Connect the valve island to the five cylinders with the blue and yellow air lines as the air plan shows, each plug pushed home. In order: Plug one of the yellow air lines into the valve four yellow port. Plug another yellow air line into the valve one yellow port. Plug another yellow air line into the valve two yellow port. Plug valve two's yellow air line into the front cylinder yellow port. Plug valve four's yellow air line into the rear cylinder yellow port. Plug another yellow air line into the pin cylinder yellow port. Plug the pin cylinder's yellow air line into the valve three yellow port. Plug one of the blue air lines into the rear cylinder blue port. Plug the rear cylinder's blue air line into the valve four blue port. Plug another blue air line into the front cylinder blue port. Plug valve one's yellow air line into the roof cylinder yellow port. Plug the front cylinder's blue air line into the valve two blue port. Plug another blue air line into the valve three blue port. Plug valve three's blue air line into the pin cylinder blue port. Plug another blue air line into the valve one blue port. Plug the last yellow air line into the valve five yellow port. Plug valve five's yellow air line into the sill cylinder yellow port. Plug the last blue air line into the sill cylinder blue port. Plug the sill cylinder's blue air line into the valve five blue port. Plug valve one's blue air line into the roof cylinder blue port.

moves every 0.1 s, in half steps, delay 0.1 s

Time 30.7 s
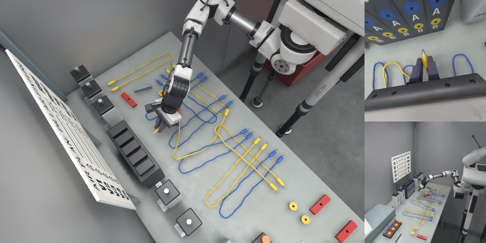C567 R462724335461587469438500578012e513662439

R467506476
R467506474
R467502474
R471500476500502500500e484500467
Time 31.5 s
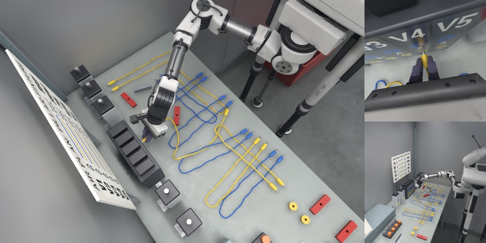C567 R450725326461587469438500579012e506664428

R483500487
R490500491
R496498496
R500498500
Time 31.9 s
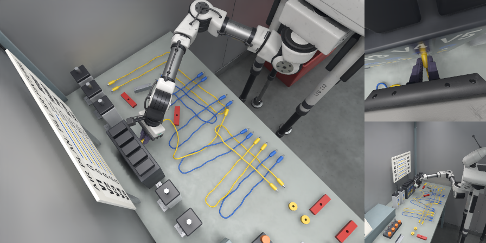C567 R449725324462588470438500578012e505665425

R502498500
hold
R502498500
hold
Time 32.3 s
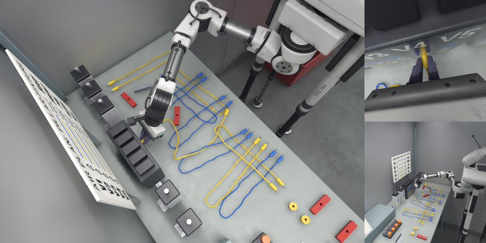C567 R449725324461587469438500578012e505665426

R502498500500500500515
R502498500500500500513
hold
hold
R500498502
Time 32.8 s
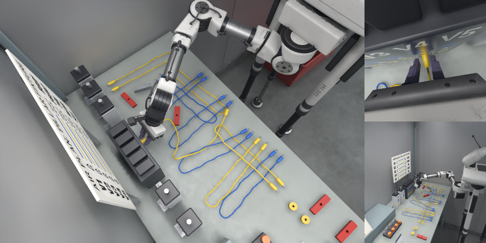C567 R449725324461587469438500578025e505665426

R510478509e509482513
R523456515500498500500e517468521
R547438517500492500500e524460529
R570436508500484500500
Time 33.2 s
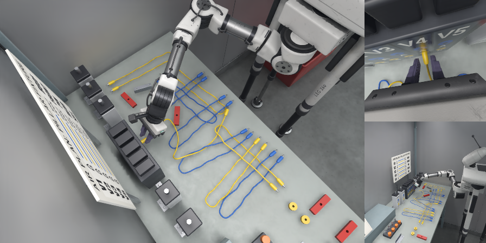C567 R451720326461587469438500578025e507661428

R593456487500472500500
R610480466500460500500e509496515
R621500450500454500500e500504502
R625506445500452500500e492508492
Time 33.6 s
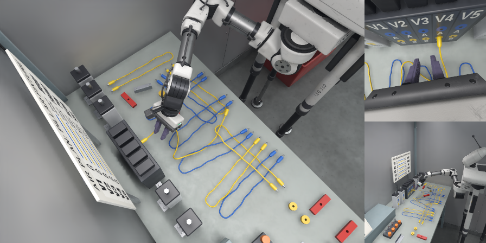C567 R469711324467587462424500565025e511657434

R625508445500450498500e487512483
R625508449500450498500e483516475
R625508447500450498500e480514469
R625508447500450500500e476514455
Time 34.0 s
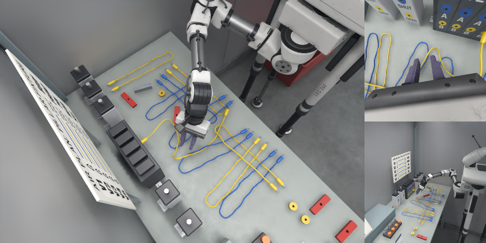C567 R495712313482587453406500535025e509659431

R625508449500450500500e475512449
R623508450500450500500e475510441
R623506448500450498500e474508429
R623506448500450498500e474510417
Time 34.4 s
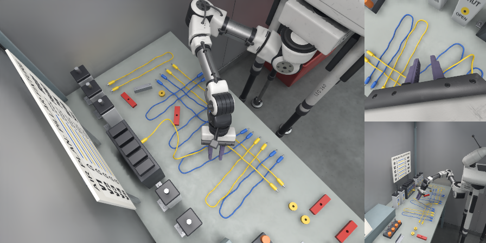C567 R521714303499587450400499500025e504661421

R625508451498452498500e477514411
R625510453498452500500e481512403
R625508453500450500500e486512391
R625510453500452500500e492514383
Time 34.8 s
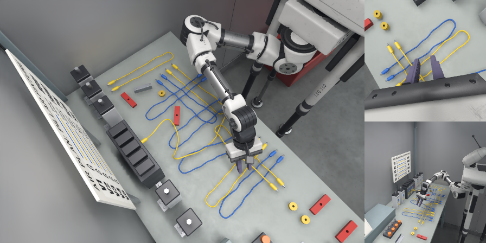C567 R547715293517587453406500465025e499663402

R616524458500456498500e498520390
R602540465500460498500e503526400
R565548475500474500500
R531548488498488500500
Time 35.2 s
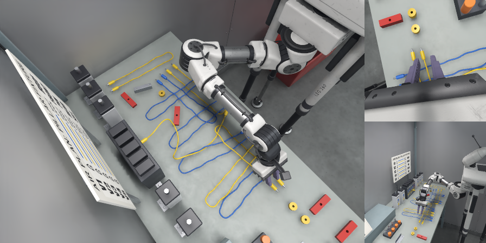C567 R572720284532587462422500437025e499667379

R508530498
R500512502
R498500500500500500500
hold
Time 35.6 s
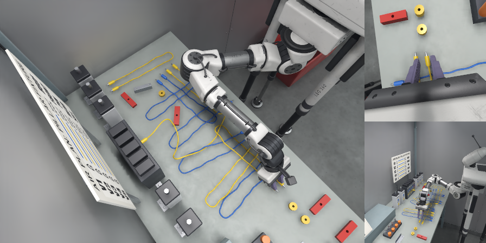C567 R576727283534586463426500433025e499671374

R500500500
R500502500500500500503
R498516500
R498530500500502500500
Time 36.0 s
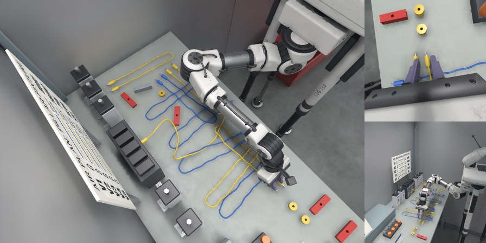C567 R576727282534587463426500433025e499671374

R498540500
R498540500500502500496e500514496
R498536500e498510500
R498528500500500500471
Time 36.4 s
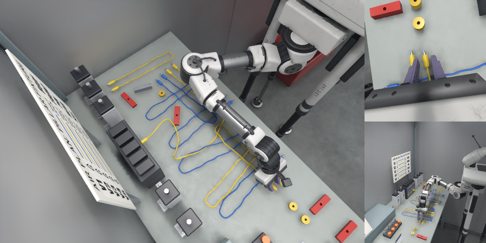C567 R575736282533586463425500434024e498675374

R500516500
hold
hold
R500500500
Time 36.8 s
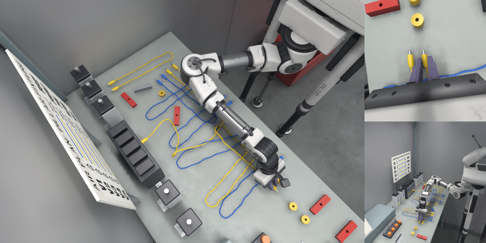C567 R575738282533586462425500433012e498676374

R498478498500502500500
R496448498500508500500
R484412501500522500500e503442520
R470392508500536500500e506424536
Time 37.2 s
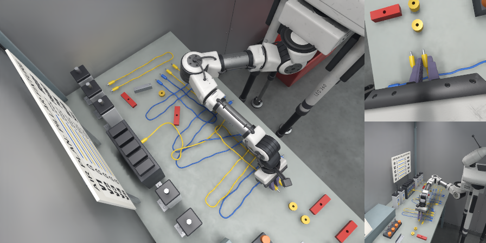C567 R574731282532586461423500437012e498673374

R444388527500542500500e506426568
R425396546500542500500
R413402559500542500500
R409404561502540500500e516460613
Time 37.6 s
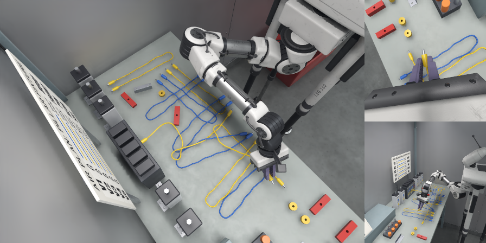C567 R562708289519586453407500462012e499659388

R407406561502540500500e524462609
R405408561500542500500e531466602
R395418558500548500500e535470596
R381432554500554500500e534478580
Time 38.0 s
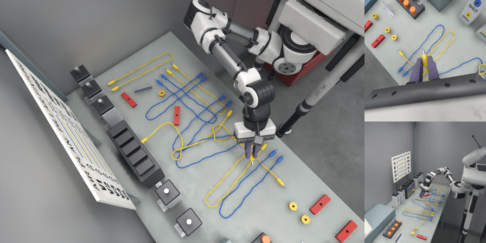C567 R542688301504586450400500491012e504651411

R368466543502564500500e517504555
R360504531502570500500
R363546519500570500500
R373572513500566502500e496514504
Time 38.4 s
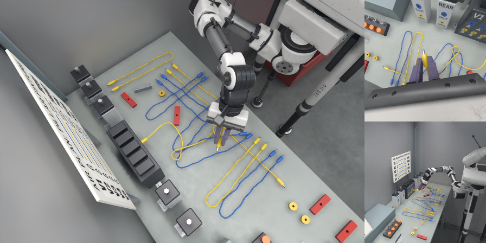C567 R515684309482587454407500536012e508650423

R391592514500558502500e482540495
R409602517500548500500e482544495
R423606516500538500500e486540497
R433604508500528502500e485542489
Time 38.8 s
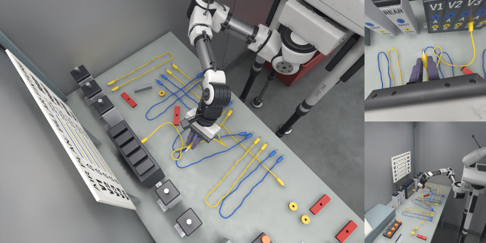C567 R494703312466587464428501569012e506655424

R440594495500520502500e481544479
R447582481500512500500e481536475
R455562476
R465544476
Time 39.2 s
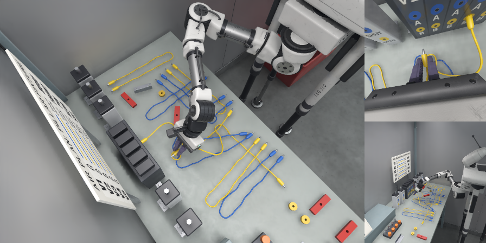C567 R481721311461587469437500578012e503663420

R481524485
R494510494
hold
hold
R487500487
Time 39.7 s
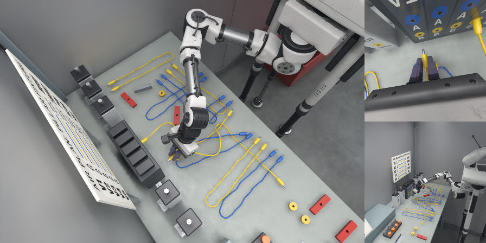C567 R478725308461587468437500578012e501667417

R471500476500502502500
R467500472
R469500474
R473498479e495500480
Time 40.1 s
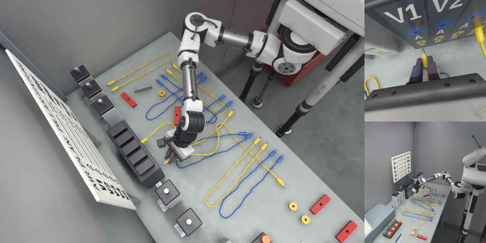C567 R474725304460586469438500578012e500668413

R477500481e497496484
R479498483498500502500
R479498483
R481500485
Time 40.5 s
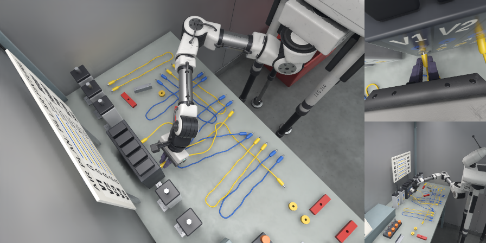C567 R469725301461587469438500578012e499668409

hold
R496500498
R502500502
hold
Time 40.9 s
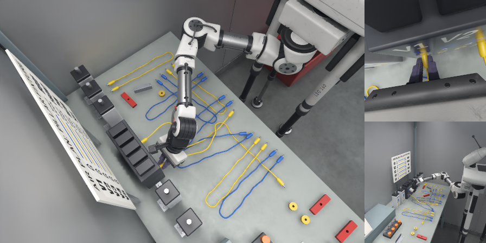C567 R468725300461587469438500578012e499668408

hold
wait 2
R502500502500500500515
R502500502500500500513
hold
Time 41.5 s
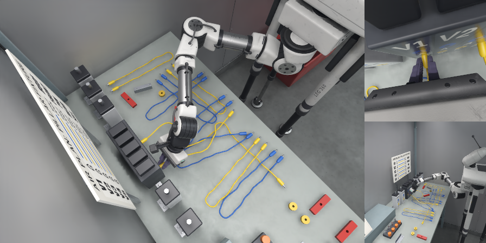C567 R468725300460586468438500578012e499669409

hold
R502500500
hold
R506490504
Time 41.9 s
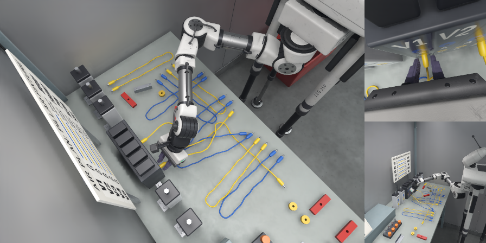C567 R469725300460586468438500578025e499669409

R513470513
R529448522500494500500
R547436527500484500500e516466539
R563442525500466500500e519474551
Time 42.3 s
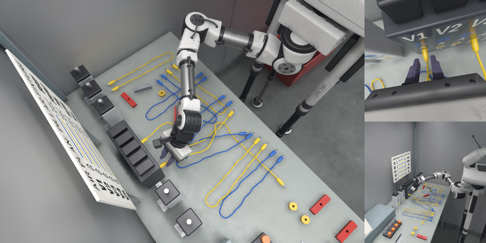C567 R473717303461586467436500577025e500666412

R575464520502442498500e519496559
R581488514502426498500
R582500510500420498500
R584506508500420500500
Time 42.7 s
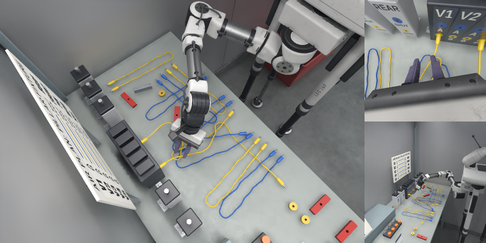C567 R489711307478586455410500543025e504665423

R582508510500418500500e505546526
R581508512500418498500
R581506514500418498500
R581506514500418498500
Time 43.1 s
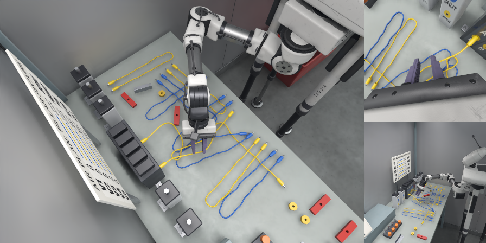C567 R506712310506586450401500487025e505674429

R581508516500420500500e489536481
R581510520500420500500e490528471
R581508522502420500500e486528463
R579508522502418498500e484526457
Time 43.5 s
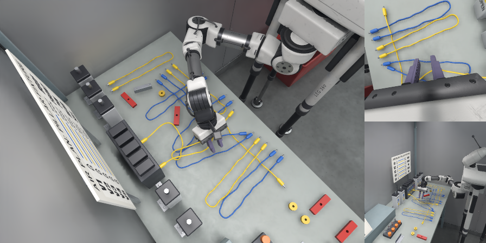C567 R523713314533586461424499435025e503683425

R577508522500418498500e483518449
R575506524500420500500e483516441
R575506524500420500500e483512435
R573502524500420500500e486504429
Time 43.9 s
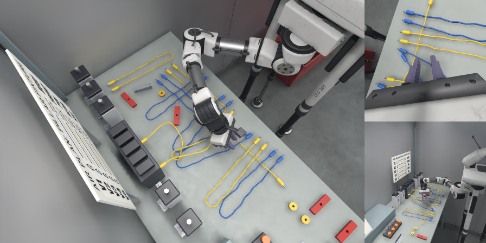C567 R539715319548586486473500404025e500688415

R573506524502420500500e486504427
R571508526502420500500e488504421
R569508526500420500500e492482419
R565514523500422500500e494472424
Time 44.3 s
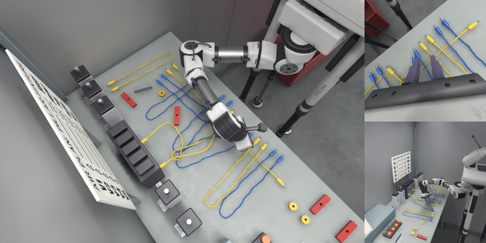C567 R553716325548586515531500405025e497688400

R561530523500428500500e498462430
R545546518500444500500e499470446
R524550509500470500500
R508540502500490500500
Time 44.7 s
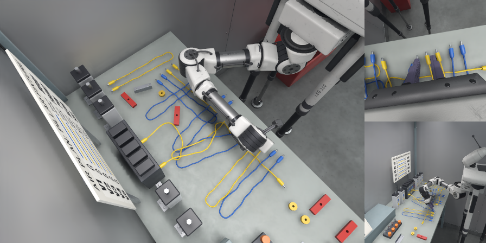C567 R564723329536587535570500429025e497682386

R502520500500498500500
hold
R500500500
hold
R498508500
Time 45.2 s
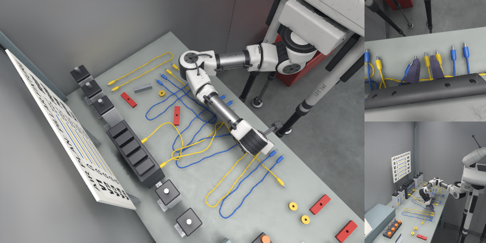C567 R565727329535587536572500430025e497684384

R498522498500502500500
R500534498500504500500e500514506
R500540500e500516508
R500538500e500516506
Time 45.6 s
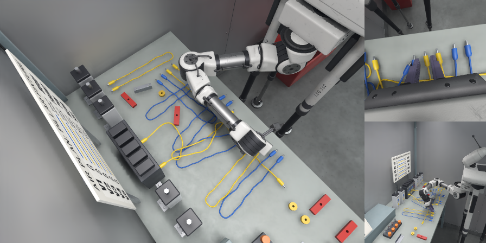C567 R565731329535586536571500429025e497686385

R500534500e500516504
R500524500500500500474
hold
hold
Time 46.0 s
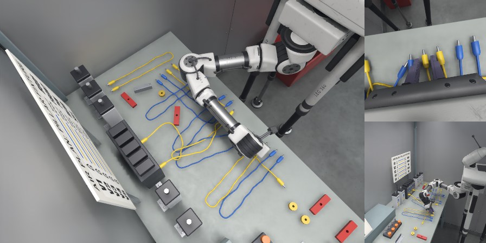C567 R565738329536586536570500429025e497689385

hold
hold
hold
hold
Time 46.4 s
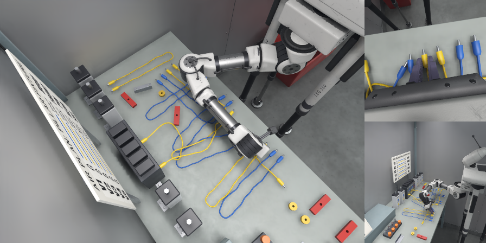C567 R565738329536586535570500429012e497689385

hold
R500486498500504500500
R498460498500506500500
R494430494500524500500e497466522
